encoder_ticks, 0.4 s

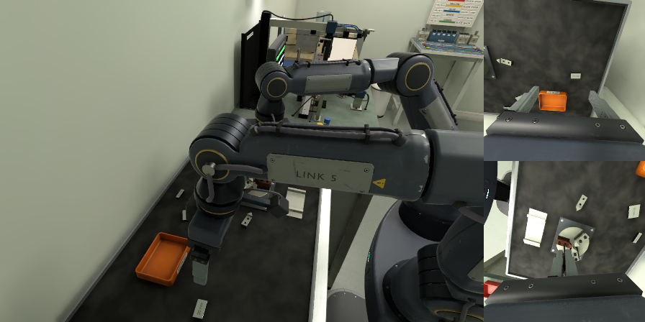R joints -41 54 -3 50 -13 89 92, 507 103 1089, 0 0 -100, 78 62 0, 4. L joints 14 11 -2 81 -19 77 2, 446 413 1118, 10 3 -99, -28 96 0, 100. Torso joints 522. Base. Camera 260 633 1530, 41 -68 -60, -85 -53 3
1583,2664,2012,2617,1900,3056,3094,4,2209,2168,2030,2974,1830,2919,2070,100,522,0,0,2048

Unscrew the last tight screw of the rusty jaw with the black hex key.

1540,2677,1898,2604,1987,3056,3613,0,2209,2168,2030,2974,1830,2919,2070,100,522,0,0,2048
